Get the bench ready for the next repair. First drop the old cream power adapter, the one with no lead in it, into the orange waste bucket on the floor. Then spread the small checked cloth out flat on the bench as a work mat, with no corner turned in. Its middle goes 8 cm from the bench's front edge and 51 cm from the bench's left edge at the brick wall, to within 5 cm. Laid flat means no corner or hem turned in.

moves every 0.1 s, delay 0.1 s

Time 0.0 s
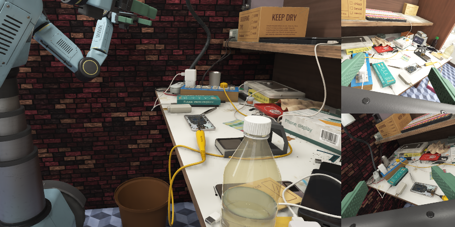C517 R480486404562518577572525436110e400535357 L469486543579519442441497419110e408536535

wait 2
L501500499501500499500
L502500498503501499500
L503500496505502498500
L504500495508502496500
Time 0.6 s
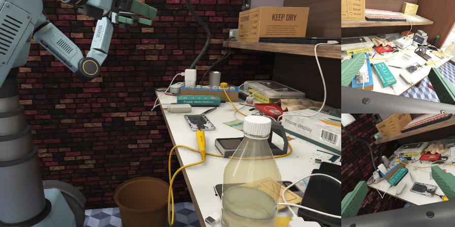C517 R480486403562518577572525436110e400535357 L469486543578520441440500420110e408536535

L505501494510502495500e502499499
L506500493512503494500e503498498
L508500490514504494500e503497500
L509501489516505493500e502497501
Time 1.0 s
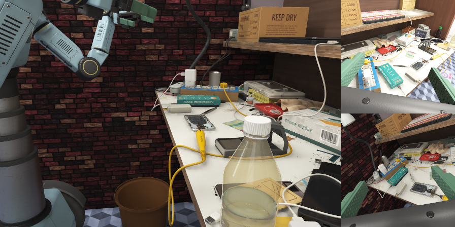C517 R480486403562518577572525436110e400535357 L472486540578523442437518424110e408535535

L509502488518506491500e502498501
L510502487520506490500e502498500
L511502486522507490500e503497501
L511502484523508489500e503496501
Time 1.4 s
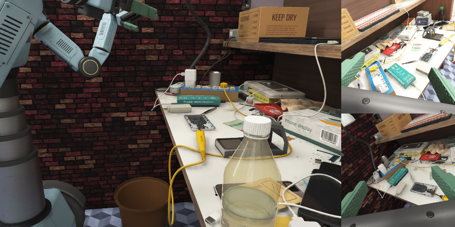C517 R480486404562518577572525436110e400535357 L477487533576531442436550442110e409534536

L511503483525510488500e503497501
L511505482527510487500e503497500
L512506481529511487500e503497500
L512506480530513486500e503497501
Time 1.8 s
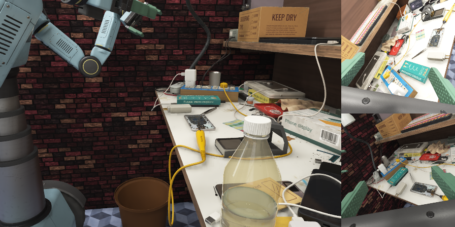C517 R480486404562518577572525436110e400535357 L481489527574538445440575472110e410533536

L512507479531514485500e503497501
L511509479532515485500e503497500
L511509478534516485500e504496500
L510510478535517485500e504496501
